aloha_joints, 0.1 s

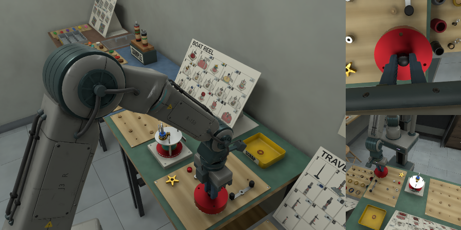R joints -34 29 -15 111 11 42 0, 495 171 78, -1 0 -100, 21 -98 0, 19. Torso joints 481. Camera 266 -257 731, 23 76 -61, 94 -33 -5
[-0.591, 0.505, -0.269, 1.942, 0.193, 0.726, -0.003, 0.17, 0.481]

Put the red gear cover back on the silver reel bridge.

[-0.597, 0.501, -0.270, 1.939, 0.191, 0.731, 0.004, 0.00, 0.481]
